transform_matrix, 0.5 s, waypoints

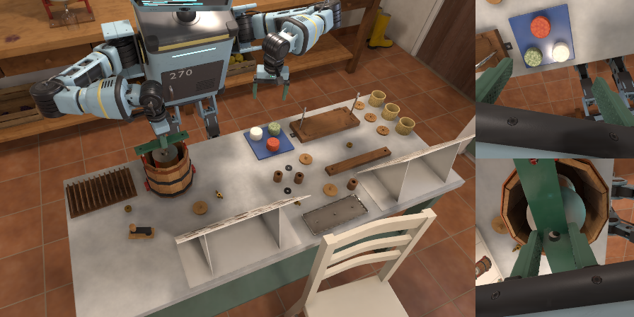R 393 -207 236, 0 0 -100, -100 -9 0, 34. L 367 220 298, 0 0 -100, -42 -91 0, 100. Base. Camera 1199 -272 1094, -58 26 -78, 38 93 3
right matrix: 0.094 -0.996 -0.002 0.393 -0.996 -0.094 0.002 -0.207 -0.002 0.002 -1.000 0.236; gripper: 0.034
left matrix: 0.907 -0.422 -0.002 0.367 -0.422 -0.907 0.002 0.220 -0.002 -0.001 -1.000 0.298; gripper: 0.100
base: 0.000 0.000 0.000

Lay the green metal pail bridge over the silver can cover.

right matrix: 0.094 -0.996 0.000 0.393 -0.996 -0.094 -0.005 -0.208 0.005 0.000 -1.000 0.237; gripper: 0.000
base: 0.001 -0.001 0.000
